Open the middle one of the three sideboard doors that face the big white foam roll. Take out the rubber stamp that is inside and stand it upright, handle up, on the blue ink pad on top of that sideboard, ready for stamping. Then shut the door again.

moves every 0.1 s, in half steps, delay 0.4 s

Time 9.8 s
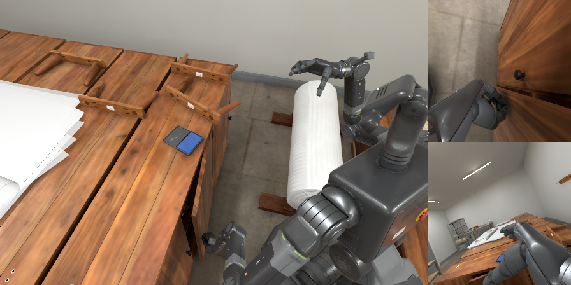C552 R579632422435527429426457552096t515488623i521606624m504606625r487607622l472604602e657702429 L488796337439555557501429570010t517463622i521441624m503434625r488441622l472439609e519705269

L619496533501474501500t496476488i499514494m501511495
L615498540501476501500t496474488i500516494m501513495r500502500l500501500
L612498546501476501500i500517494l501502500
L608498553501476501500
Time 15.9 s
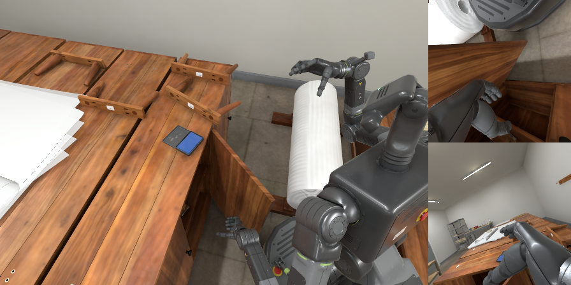C552 R580632422435527429426457552096t515488623i521606624m504606625r487607622l472604602e657702429 L509777341424561520441447439056t515489624i521418625m504417625r488417622l473415609e553708250

L416478564528472496500
L432484554524476498500e491534565
L449486540518482498500e495524553
L471492522511490497500e499514531
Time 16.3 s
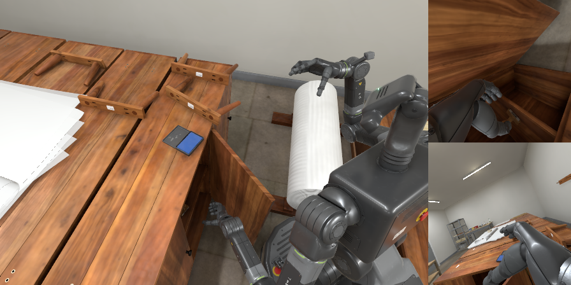C552 R579632423435527429426457552096t515488623i521606624m504606625r487607622l472604602e657702429 L491772355421560516454461420056t515489624i521418625m504417625r488417622l473415609e549717261

Le499506513
L500498500
hold
hold
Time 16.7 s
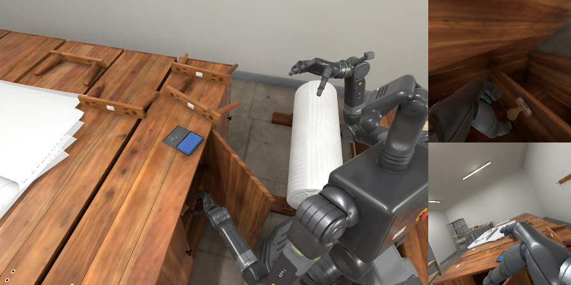C552 R579632423435527429426457552096t515488623i521606624m504606625r487607622l472604602e657702429 L476769366421560512468477408056t515489624i521418625m504417625r488417622l473415609e546723274

L480516501
L458534505
L446542505
L449536505
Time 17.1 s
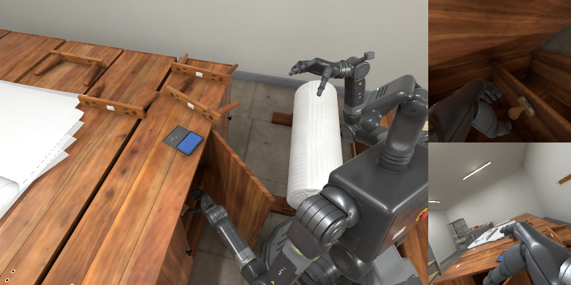C552 R579632422435527429426457552096t515488623i521606624m504606625r487607622l472604602e657702430 L474769367421560512469479407056t515489624i521418625m504417625r488417622l473415609e546724276

L461528505
L470520503501500501500
L485510502
hold
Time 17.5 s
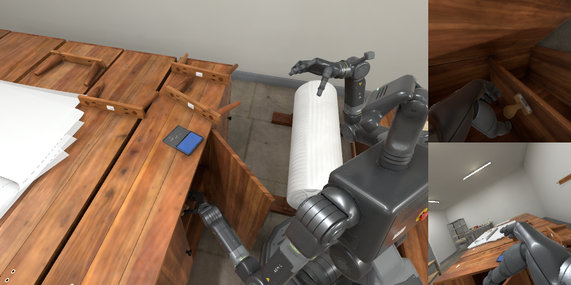C552 R579632423435527429426457552096t515488623i521606624m504606625r487607622l472604602e657702430 L468774368421560512469479407056t515489624i521418625m504417625r488417622l473415609e540723278

hold
L501496499
hold
L500498500t500495500i500505500m500505500r500505500l500504500
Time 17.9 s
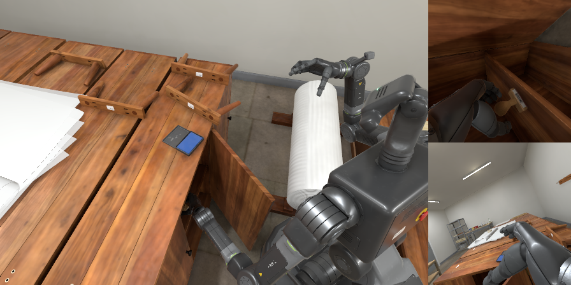C552 R579632422435527429426457552096t515488623i521606624m504606625r487607622l472604602e657702430 L461780368421560513470479407056t515489624i521418625m504417625r488417622l473415609e534722281

L497500500
Lt500495500i500505500m500505500r500505500l500504500
Lt500496500i500505500m500505500r500505500l500504500
Lt500496500i500505500m500505500r500505500l500504500
Lt500496500i500504500m500505500r500505500l500504500
L500488500t500496500i500504500m500505500r500506500l500504500
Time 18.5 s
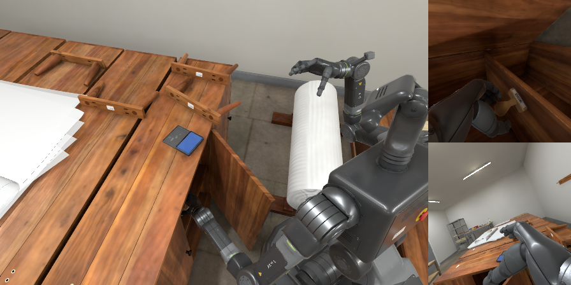C552 R579632422435527429426457552096t515488623i521606624m504606625r487607622l472604602e657702430 L461780369421560513469479407049t515486624i521421625m504421625r488421622l473418609e534722281

L500474500t500496500i500504500m500505500r500506500l500504500
L501464499t499496500i500504500m500505500r500506500l500504500
L501464499t499496500i500504500m500505500r500506500l500504500
L503474500t500496500i500504500m500505500r500506500l500505500
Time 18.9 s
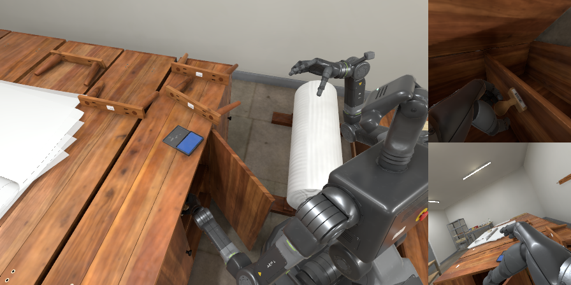C552 R579632422435527429426457552096t515488623i521606624m504606625r487607622l472604602e657702430 L460780369421560513469479407039t515481624i521427625m504426625r488427622l473423609e534721282

L500484500t500496500i500504500m500505500r500506500l500505500
L501494499t500495500i500504500m500505500r500506500l500505500
Lt500495500i500504500m500505500r500506500l500505500
Lt500495500i500504500m500505500r500506500l500505500
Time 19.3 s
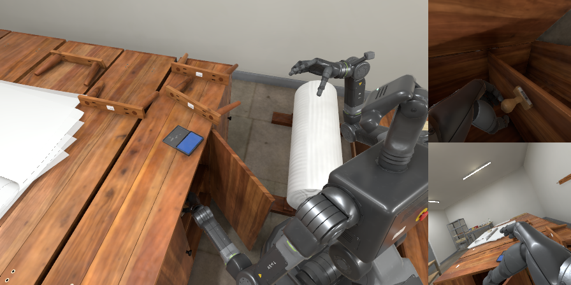C552 R579632422435527429426457552096t515488623i521606624m504606625r487607622l472604602e657702430 L460774369421560513469479407029t515477624i521431625m504432625r488434622l473428609e534721280

Lt500495500i500504500m500505500r500506500l500506500
Lt500495500i500504500m500505500r500506500l500506500
Lt500495500i500504500m500505500l500506500
Lt500495500i500505500m500505500l500506500
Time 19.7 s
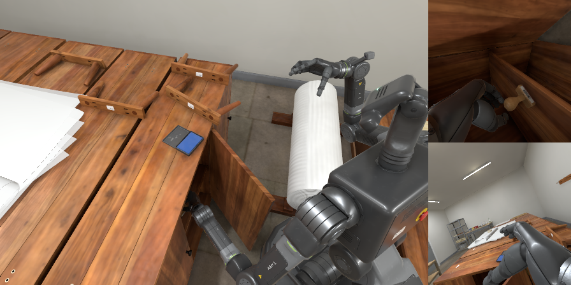C552 R579632422435527429426457552096t515488623i521606624m504606625r487607622l472604602e657702430 L460773368421560513469479407019t515471624i521436625m504439625r488441622l472434609e533721279

Lt500495500i500505500m500505500l500506500
Lt500495500i500505500
Lt500495500i500505500
Lt500498499i500501499
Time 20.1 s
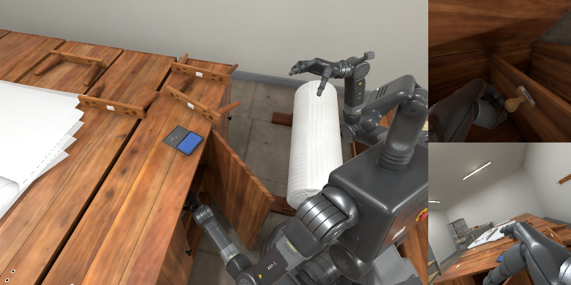C552 R579632422435527429426457552096t515488623i521606624m504606625r487607622l472604602e657702430 L460773368421560513469479407007t515465624i521441625m504445625r488448622l472441609e533721279

Lt500494498i500503499m500502499
Lt500500499i500497500m500496500r499494501l499495501
Lt500516501i500484501m500484501r500486501l498483502
Lt500524501i501471501m500474501r500474501l499473501
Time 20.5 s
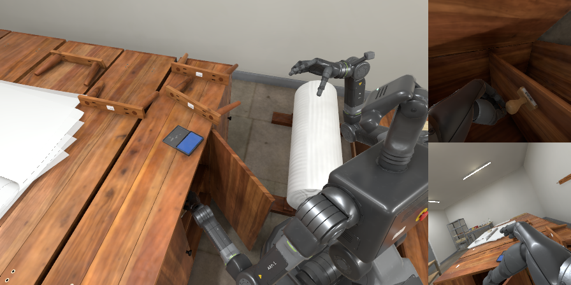C552 R579632422435527429426457552096t515488623i521606624m504606625r487607622l472604602e657702430 L460773368421560513469479407000t515460625i521446626m504449625r488449622l472447609e533721279

Lt500528500i500479500m500474500r501474499l501475499
Li500485499r500483498
Lm500491499r500491498l502493498
hold
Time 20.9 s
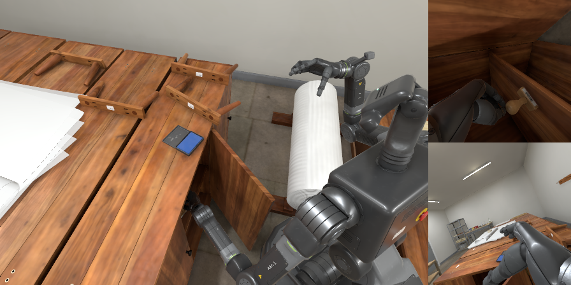C552 R579632422435527429426457552096t515488623i521606624m504606625r487607622l472604602e657702430 L460773368421560513469479407002t515461624i521443626m504445625r487443623l471441611e533721279

hold
hold
hold
L500504497
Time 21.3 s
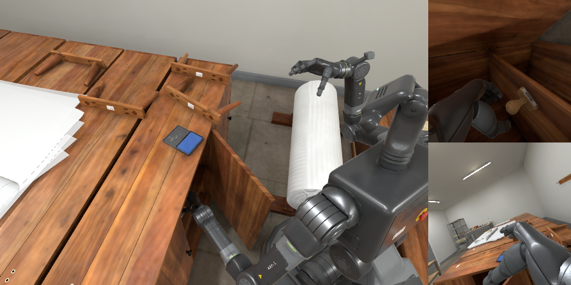C552 R579632422435527429426457552096t515488623i521606624m504606625r487607622l472604602e657702430 L461773368421560513469479407053t515487624i521419625m504419625r487419621l472416610e533721279

L500514494
L498520493
L498522490
L500518492
L500518492
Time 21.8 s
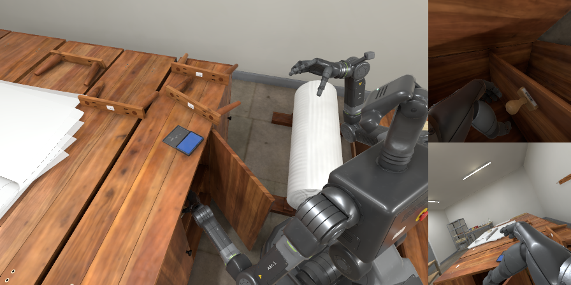C552 R579632422435527429426457552096t515488623i521606624m504606625r487607622l472604602e657702430 L460773368421560513470479407056t515489624i521418625m504418625r487417621l473415609e533720279

L500510494
L500504497
hold
hold
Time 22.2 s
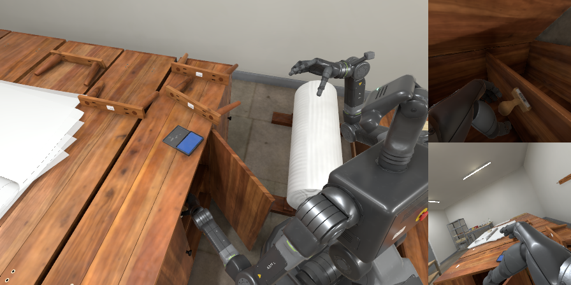C552 R579632422435527429426457552096t515488623i521606624m504606625r487607622l472604602e657702430 L460778367421560513469479407056t515489624i521418625m504418625r487417621l473415609e533720279

hold
hold
L500498500t500494500i500505500m500504500r500505500l500505500
L497500500m500505500
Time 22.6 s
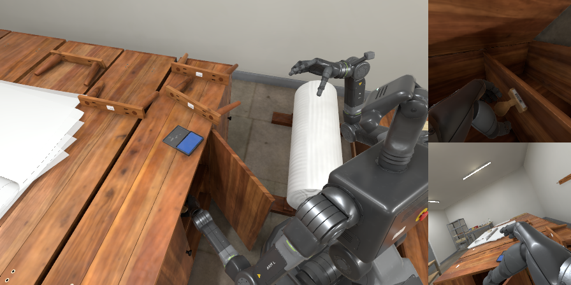C552 R579632422435527429426457552096t515488623i521606624m504606625r487607622l472604602e657702430 L460780366421560513469479407056t515489624i521418625m504418625r487417621l473415609e533720279

Lt500494500i500505500r500505500l500505500
Lt500496500i500505500m500505500r500505500l500505500
Lt500496500i500505500m500505500r500505500l500505500
Li500505500m500505500r500505500l500505500
Lt500497500i500505500m500505500r500505500l500505500
Lt500497500i500505500m500505500r500504500l500505500
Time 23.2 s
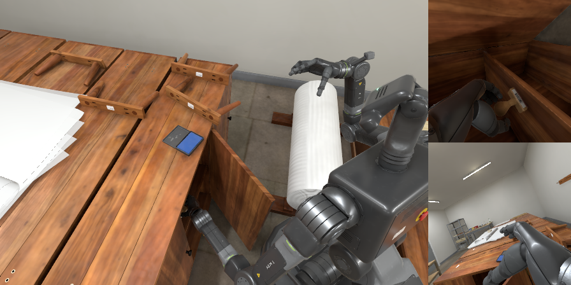C552 R579632422435527429426457552096t515488623i521606624m504606625r487607622l472604602e657702430 L459780366421560513470479407045t515483624i521423625m504422625r487422621l473421609e532720280

Lt500497500i500505500m500505500r500504500l500505500
Lt500497500i500505500m500505500r500504500l500505500
Lt500496500i500505500m500505500r500504500l500505500
Li500505500m500505500r500504500l500505500
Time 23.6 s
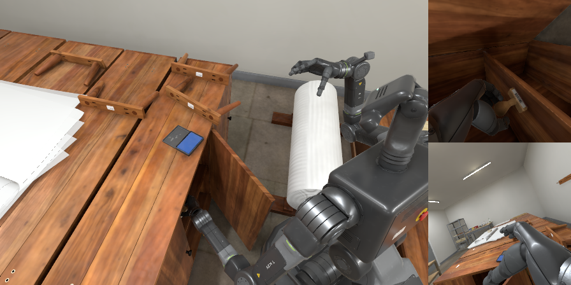C552 R579632422435527429426457552096t515488623i521606624m504606625r487607622l472604602e657702430 L459780366421560513469479407035t515479624i521429625m504429625r487428621l473427609e532720280

Lt500501500i500503500m500505500r500504500l500505500
Lt500496499i500503499m501501499r500507500l500504500
Lt501486497i500506498m501501499
Lt502476494i499509497m501503498
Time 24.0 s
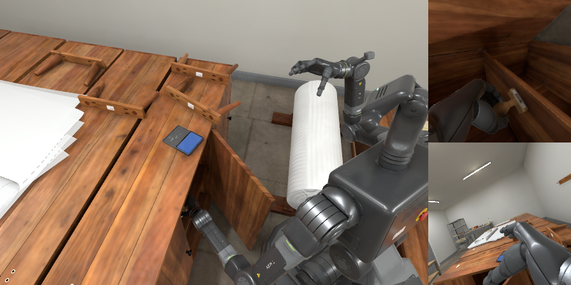C552 R579632422435527429426457552096t515488623i521606624m504606625r487607622l472604602e657702430 L459780366421560513469479407027t515476624i521434626m504434625r487433621l472433609e532720280

Lt502477493i499511496m500505498
Lt502478494i499513496m500507498r500501500l500501500
Li499514496m500508498
Lt501480494l500501500
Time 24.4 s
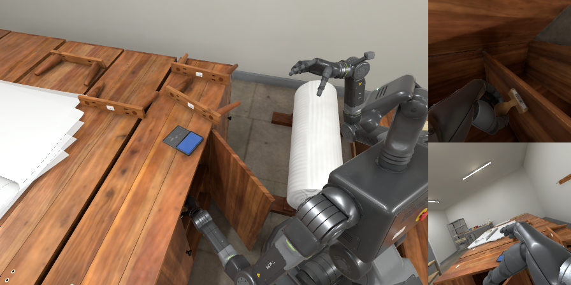C552 R579632422435527429426457552096t515488623i521606624m504606625r487607622l472604602e657702430 L459780366421560513469479407025t515475624i521436625m504435625r487440621l472438609e532720280

hold
L500488500
L500474500
L500462500e507500495
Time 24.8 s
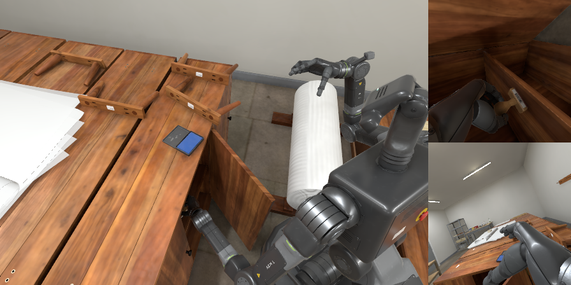C552 R579632422435527429426457552096t515488623i521606624m504606625r487607622l472604602e657702430 L459780366421560513469479407023t516473624i521435626m504435626r487441621l472439609e532720280

L503462500
L503470500
hold
hold
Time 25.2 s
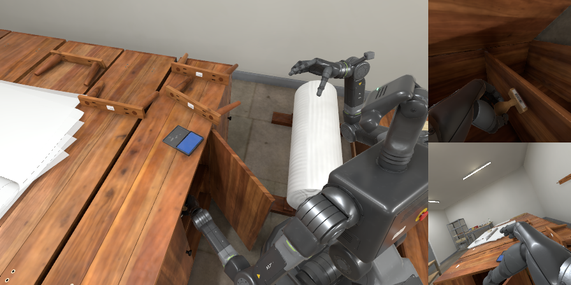C552 R579632422435527429426457552096t515488623i521606624m504606625r487607622l472604602e657702430 L459778366421560513469479407023t515473624i521435626m504435626r487441621l472439609e532720279

hold
L518482501497500500500
L537464501493502502500
L554444503490502502500
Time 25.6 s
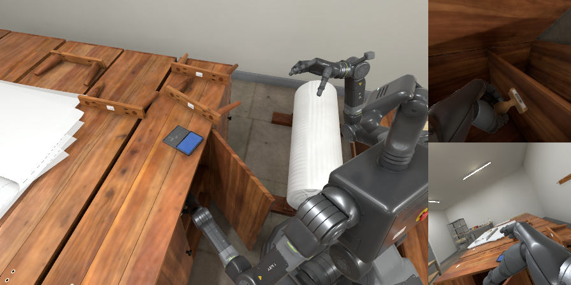C552 R579632422435527429426457552096t515488623i521606624m504606625r487607622l472604602e657702429 L459773366421560513469479407023t515473624i521435626m504435626r487441621l472439609e533719278

L558432507487502502500
L561424510486504501500
L559420513486504501500
L556416513487504499500e493502510
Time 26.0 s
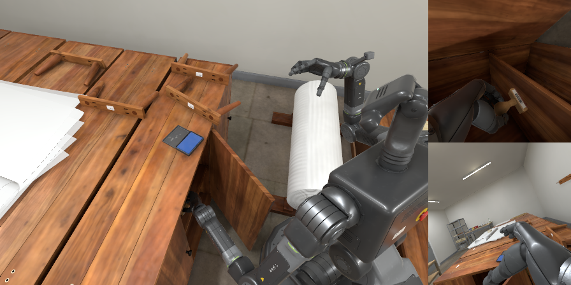C552 R579632422435527429426457552096t515488623i521606624m504606625r487607622l472604602e657702429 L464769366421560511469476408023t515473624i521435626m504435626r487441621l472439609e535720277

L553414516489504498500e487502518
L550412516489506498500e476500524
L547410516490506496500e467496530
L545412516493506496500e465496535
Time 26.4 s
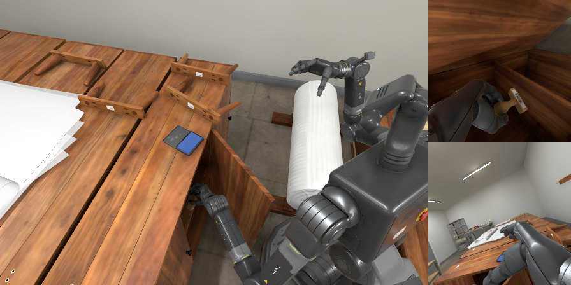C552 R579632422435527429426457552096t515488623i521606624m504606625r487607622l472604602e657702429 L476754368421560508467468411023t515473624i521435626m504435626r487441621l472439609e539721276

L540408518496506496500e459494544
L538408518497506494500e456492551
L535408518498506493500e454490559
L532404518501506493500
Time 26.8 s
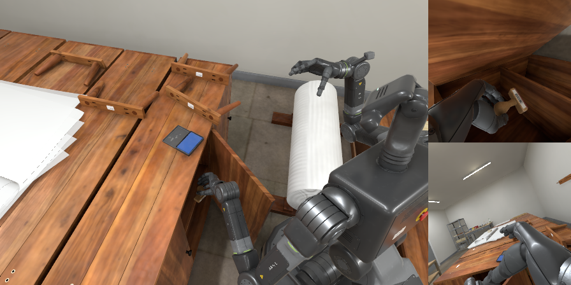C552 R579632422435527429426457552096t515488623i521606624m504606625r487607622l472604602e657702429 L486737371422563507463462415023t515473624i521435626m504435626r487441621l472439609e535721280

L528402520504506493500
L522404520507504493500
L518404522510504493500m501508496e448466566
L512402522512506492500e433446544
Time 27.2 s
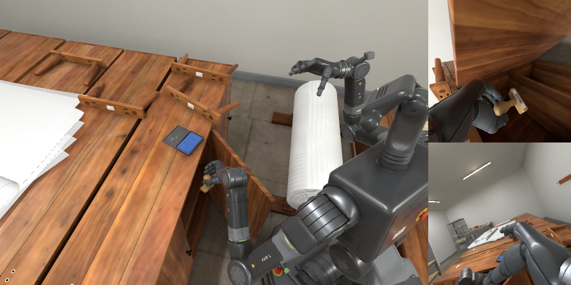C552 R579632422435527429426457552096t515488623i521606624m504606625r487607622l472604602e657702429 L493719375425565509458462418023t515473624i521435626m504435626r487441621l472439609e527720289

L505402524515506492500e421426518
L497406527520504493500e434430513
L489412536524502498500e459452527
L477428549521498506500
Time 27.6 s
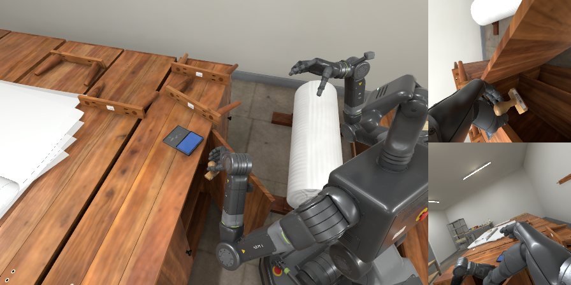C552 R579632423435527429426457552096t515488623i521606624m504606625r487607622l472604602e657702429 L497700380429568515453469417023t515473624i521435626m504435625r487441621l472439609e517715302

L460446561513492515500
L445462566502486518500
L436476564495482517500
L430484553496482510500
